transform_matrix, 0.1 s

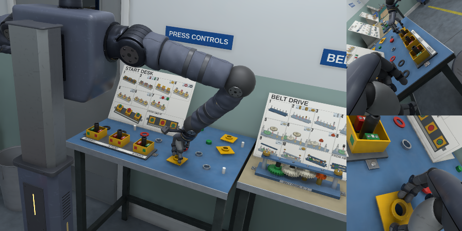R 315 -314 25, 2 1 -100, 82 57 2, 42, tips 15 14 124, 24 71 125, 6 71 125, -10 41 66, -21 39 59. L 397 360 171, -5 -26 -97, 16 95 -26, 19, tips 15 -23 125, 15 -70 125, 6 -43 74, -10 -41 66, -22 -39 59. Camera -843 -676 700, 88 30 -38, 36 -93 8
right matrix: -0.570 0.822 0.020 0.315 0.822 0.569 0.011 -0.314 -0.002 0.023 -1.000 0.025; gripper: 0.042; thumb: 0.015 0.014 0.124; index: 0.024 0.071 0.125; middle: 0.006 0.071 0.125; ring: -0.010 0.041 0.066; little: -0.021 0.039 0.059
left matrix: -0.986 0.163 -0.046 0.397 0.169 0.952 -0.256 0.360 0.002 -0.260 -0.966 0.171; gripper: 0.019; thumb: 0.015 -0.023 0.125; index: 0.015 -0.070 0.125; middle: 0.006 -0.043 0.074; ring: -0.010 -0.041 0.066; little: -0.022 -0.039 0.059

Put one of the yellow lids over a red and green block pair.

right matrix: -0.569 0.822 0.027 0.316 0.822 0.569 0.017 -0.313 -0.002 0.032 -1.000 0.022; gripper: 0.036; thumb: 0.016 0.014 0.124; index: 0.024 0.064 0.125; middle: 0.006 0.064 0.125
left matrix: -0.986 0.162 -0.046 0.398 0.169 0.952 -0.255 0.359 0.003 -0.260 -0.966 0.171; ring: -0.010 -0.040 0.065; little: -0.021 -0.039 0.059
